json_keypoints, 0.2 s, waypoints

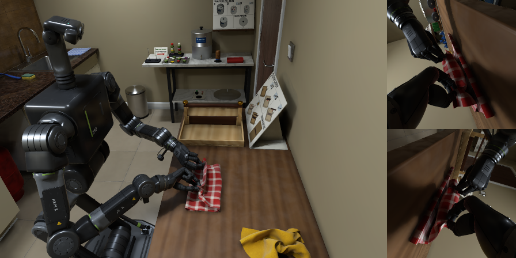R 457 -73 64, 91 -8 -41, 11 99 6, 0, tips 14 41 123, 23 55 125, 7 55 124, -10 43 56, -22 42 51. L 465 72 63, 91 11 -41, -15 99 -6, 0, tips 16 -42 122, 24 -55 124, 6 -55 124, -10 -43 56, -22 -42 51. Base. Camera 553 -839 833, -11 84 -54, 99 10 -4
{"right": {"points": [348.2, -63.5, 113.8, 455.8, -82.7, 63.4, 458.1, -62.8, 64.7], "thumb": [13.9, 41.3, 122.8], "index": [23.0, 55.5, 125.2], "middle": [6.8, 55.0, 124.4], "ring": [-9.9, 43.4, 55.7], "little": [-21.6, 41.7, 50.9]}, "left": {"points": [355.8, 58.8, 111.5, 463.2, 81.8, 62.1, 466.1, 62.1, 63.4], "thumb": [16.1, -41.7, 121.9], "index": [23.7, -55.4, 124.4], "middle": [5.6, -55.4, 123.6], "ring": [-10.5, -43.2, 55.8], "little": [-21.7, -41.5, 51.1]}, "base": [0.0, 0.0, 0.000]}

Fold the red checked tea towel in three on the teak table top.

{"right": {"points": [325.1, -56.4, 77.7, 438.4, -82.8, 46.8, 441.6, -63.1, 47.9], "thumb": [16.8, 54.4, 117.7], "index": [21.9, 47.6, 122.2], "middle": [5.7, 49.4, 121.3], "ring": [-10.0, 43.7, 55.5], "little": [-21.0, 41.2, 51.6]}, "left": {"points": [335.9, 50.6, 76.0, 448.1, 81.2, 44.8, 452.0, 61.7, 46.1], "thumb": [16.8, -51.4, 118.0], "index": [22.5, -50.0, 122.3], "middle": [5.5, -50.6, 121.4], "ring": [-10.7, -43.6, 55.5], "little": [-21.0, -41.2, 51.3]}, "base": [-0.3, 0.0, 0.000]}
